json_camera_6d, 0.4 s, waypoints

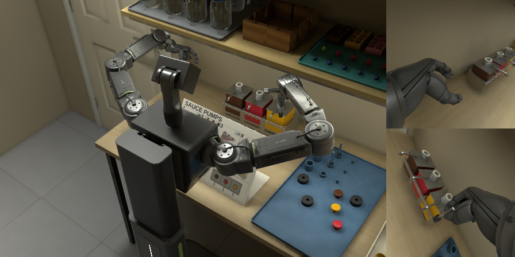R 370 -102 1814, 7 75 65, 16 -65 74, 0, tips 13 33 104, 20 47 106, 5 41 104, -8 36 48, -18 35 44. L -10 -314 2094, 44 89 11, -80 44 -42, 49, tips 13 -8 104, 20 -70 106, 5 -70 106, -8 -34 55, -18 -33 50. Base. Camera 1391, -6 -75 -66
{"right": {"position": [0.370, -0.102, 1.814], "rotation": [-0.985, -0.053, 0.161, 0.156, -0.654, 0.740], "gripper": 0.000, "thumb": [0.013, 0.033, 0.104], "index": [0.020, 0.047, 0.106], "middle": [0.005, 0.041, 0.104], "ring": [-0.008, 0.036, 0.048], "little": [-0.018, 0.035, 0.044]}, "left": {"position": [-0.010, -0.314, 2.094], "rotation": [0.419, -0.097, -0.903, -0.796, 0.439, -0.416], "gripper": 0.049, "thumb": [0.013, -0.008, 0.104], "index": [0.020, -0.070, 0.106], "middle": [0.005, -0.070, 0.106], "ring": [-0.008, -0.034, 0.055], "little": [-0.018, -0.033, 0.050]}, "base": [0.000, 0.000, 0.000]}

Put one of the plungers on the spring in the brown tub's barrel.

{"right": {"position": [0.273, -0.202, 1.916], "rotation": [-0.977, -0.085, 0.195, 0.203, -0.651, 0.731], "gripper": 0.000, "thumb": [0.015, 0.040, 0.102], "index": [0.018, 0.040, 0.103], "middle": [0.005, 0.041, 0.104], "ring": [-0.008, 0.035, 0.049], "little": [-0.018, 0.035, 0.044]}, "left": {"position": [-0.011, -0.315, 2.095], "rotation": [0.419, -0.097, -0.903, -0.796, 0.439, -0.416], "gripper": 0.049, "thumb": [0.013, -0.008, 0.105], "index": [0.020, -0.070, 0.106], "middle": [0.005, -0.070, 0.105], "ring": [-0.008, -0.034, 0.055], "little": [-0.018, -0.032, 0.050]}, "base": [0.000, 0.000, 0.000]}
